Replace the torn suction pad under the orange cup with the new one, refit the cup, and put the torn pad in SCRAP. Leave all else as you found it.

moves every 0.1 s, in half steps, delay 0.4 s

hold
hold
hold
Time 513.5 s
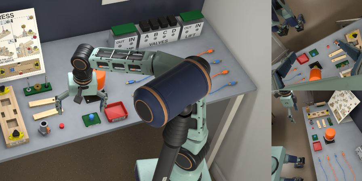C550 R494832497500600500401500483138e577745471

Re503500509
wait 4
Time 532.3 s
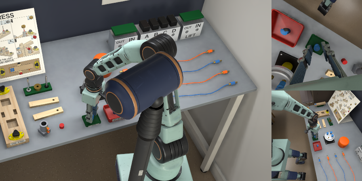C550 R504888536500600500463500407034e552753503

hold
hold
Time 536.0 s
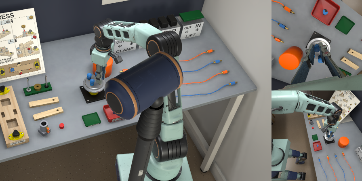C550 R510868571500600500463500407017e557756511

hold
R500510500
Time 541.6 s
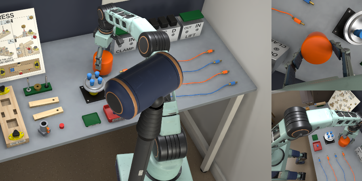C550 R511876609500600500463500407088e553779537

R486444429
R481476406
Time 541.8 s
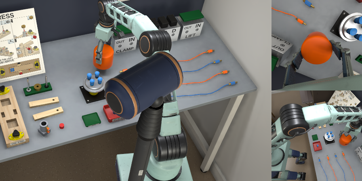C550 R511865608500600500463500407088e554776535

R478500397
R481510406
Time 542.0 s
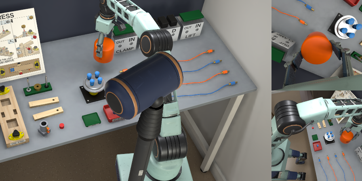C550 R511854607500600500463500407088e554773532

R483510417
R487506439
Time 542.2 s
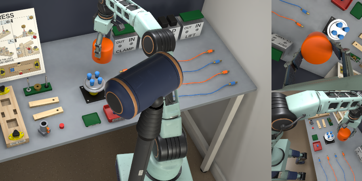C550 R509850598500600501463501407088e555767526

R492504459
R497502479
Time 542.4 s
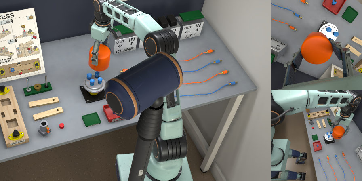C550 R506850586500600501463501407088e556760518

hold
hold
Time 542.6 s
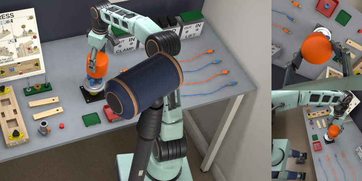C550 R504851578500600501463501407088e557757512

hold
R500514500
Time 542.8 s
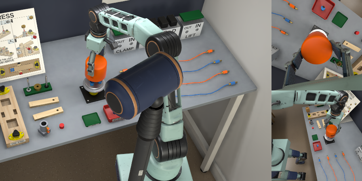C550 R504852574500600500463500407088e557755509

R500530500
R500542500
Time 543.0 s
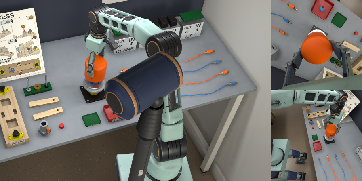C550 R504852574500600500463500407088e557755509

R499544501
R500542500
